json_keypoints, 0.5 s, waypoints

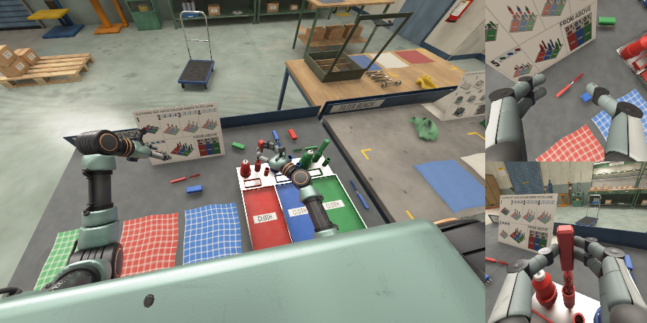R 565 -179 211, 89 42 -17, 42 -91 0, 17, tips 0 -17 145, 12 17 146, -12 17 146. L 575 254 249, 43 -30 -85, -58 -82 0, 61, tips 0 40 145, 12 -38 146, -12 -39 146. Base. Head -10 56. Camera 123 -12 788, 55 -10 -83, -17 -99 0
{"right": {"points": [457.8, -228.4, 232.0, 557.3, -161.9, 211.5, 572.7, -195.1, 211.3], "thumb": [0.0, -16.9, 144.9], "index": [11.5, 16.7, 146.4], "middle": [-11.5, 16.7, 146.4]}, "left": {"points": [523.2, 290.8, 351.1, 551.7, 221.0, 249.2, 598.7, 287.5, 249.4], "thumb": [0.0, 39.9, 145.0], "index": [11.5, -38.5, 146.3], "middle": [-11.5, -38.8, 146.2]}, "base": [0.0, 0.0, 0.000], "head": [-0.173, 0.979]}

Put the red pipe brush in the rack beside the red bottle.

{"right": {"points": [457.9, -228.4, 219.0, 560.4, -168.5, 198.5, 569.7, -188.6, 198.4], "thumb": [0.0, -1.4, 138.2], "index": [11.5, 3.7, 141.4], "middle": [-11.5, 3.9, 141.6]}, "left": {"points": [523.3, 290.6, 351.1, 551.7, 220.8, 249.2, 598.9, 287.5, 249.4], "thumb": [0.0, 40.1, 145.0], "index": [11.5, -38.7, 146.3], "middle": [-11.5, -39.1, 146.3]}}
